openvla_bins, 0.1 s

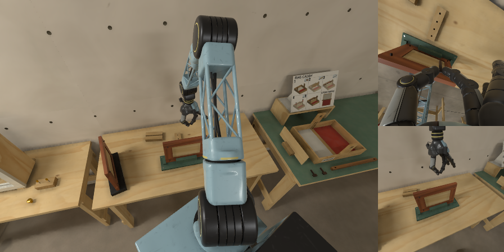R 6 -21 1179, 4 70 71, 84 -41 36, 4, tips 0 -16 175, 30 118 162, 0 11 178, -30 118 163. Camera 1179, 0 -67 -74

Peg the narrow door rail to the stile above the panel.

134 134 121 138 129 135 0 128 128 128 128 128 128 128 128 128 128 128 128
